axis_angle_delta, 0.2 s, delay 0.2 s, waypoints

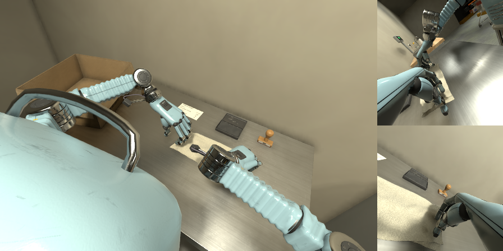R 561 -85 930, 2 -1 -100, 94 -34 2, 24, tips 16 69 126, 25 109 127, 7 109 127, -11 109 123, -28 112 106. L 543 177 942, 0 5 -100, 0 100 5, 40, tips 16 -61 128, 24 -117 128, 7 -118 127, -11 -118 122, -28 -121 107. Camera 135 -91 1462, 66 33 -68, 51 -85 9

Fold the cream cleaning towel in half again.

right position: -0.2 0.2 -1.7; gripper: 2.4; thumb: 0.0 0.0 0.0; index: 0.0 0.0 0.0; middle: 0.0 -0.1 0.0; ring: 0.0 -0.1 0.0; little: 0.0 -0.1 0.0
left position: 0.0 0.0 0.0; rotation: -0.12 0.08 0.99 0.6; gripper: 4.0; thumb: 0.0 0.0 0.0; index: 0.0 0.0 0.0; middle: 0.0 0.0 0.0; ring: 0.0 0.0 0.0; little: 0.0 0.0 0.0
